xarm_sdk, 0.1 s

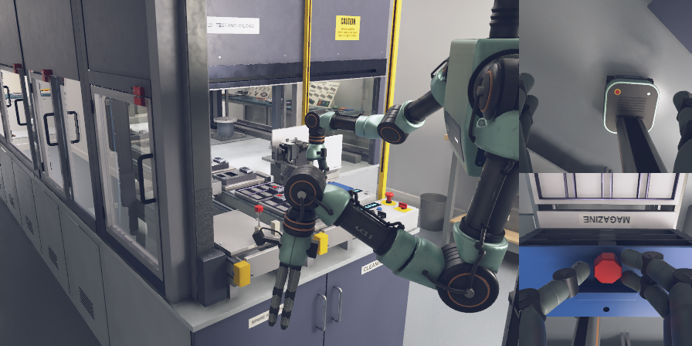R 495 -622 285, -1 0 -100, -55 -83 0, 29, tips 0 -24 146, 12 22 146, -12 23 147. L 428 230 310, 13 1 -99, 2 -100 0, 126, tips 0 75 145, 12 -74 147, -12 -74 147. Base. Camera 278 989 798, 25 -92 -29, -97 -26 0
right.set_servo_cartesian([494.8, -621.5, 284.5, 179.9, 0.4, -33.4])
right.set_gripper_position(195)
right.move_thumb(0.0, -23.7, 145.6)
right.move_index(11.5, 22.3, 146.4)
right.move_middle(-11.5, 22.6, 146.8)
left.set_servo_cartesian([428.3, 229.9, 309.9, -179.8, -7.4, 0.9])
left.set_gripper_position(850)
left.move_thumb(0.0, 75.1, 145.4)
left.move_index(11.5, -74.1, 146.5)
left.move_middle(-11.5, -74.1, 146.5)
base.move(0.0, 0.0, 0.0)

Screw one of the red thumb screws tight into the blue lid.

right.set_servo_cartesian([494.4, -621.5, 284.9, 179.9, 0.4, -6.4])
right.set_gripper_position(192)
right.move_thumb(0.0, -23.5, 144.8)
right.move_index(11.5, 21.9, 146.3)
right.move_middle(-11.5, 21.8, 146.7)
left.set_servo_cartesian([428.3, 230.0, 309.9, -179.8, -7.5, 0.9])
base.move(0.0, -0.1, 0.0)
